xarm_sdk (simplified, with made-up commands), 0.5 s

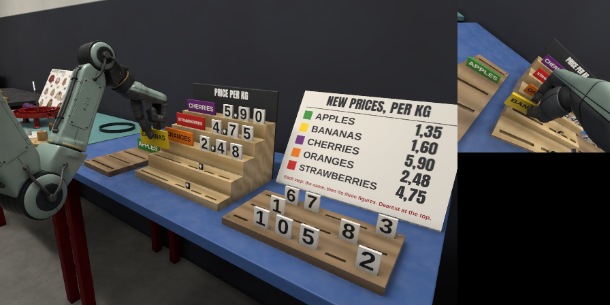R 516 211 143, 13 -2 -99, 98 18 12, 0, tips 19 46 149, 22 66 151, 8 53 78, -14 50 69. Base. Camera 189 -633 369, 56 77 -31, 81 -58 2
arm.set_servo_cartesian([516.0, 211.2, 142.7, 173.0, 2.2, 100.1])
arm.set_gripper_position(0)
arm.move_thumb(19.1, 46.3, 149.2)
arm.move_index(21.8, 66.4, 150.7)
arm.move_middle(8.3, 52.8, 78.5)
arm.move_ring(-13.6, 50.1, 69.5)
base.move(0.0, 0.0, 0.0)

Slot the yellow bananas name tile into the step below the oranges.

arm.set_servo_cartesian([541.0, 179.9, 118.8, 172.8, 3.0, 100.1])
arm.move_thumb(20.4, 54.7, 146.9)
arm.move_index(23.0, 57.5, 147.9)
arm.move_middle(8.3, 52.8, 78.3)
arm.move_ring(-13.6, 50.1, 69.4)
base.move(-0.2, 0.0, 0.0)
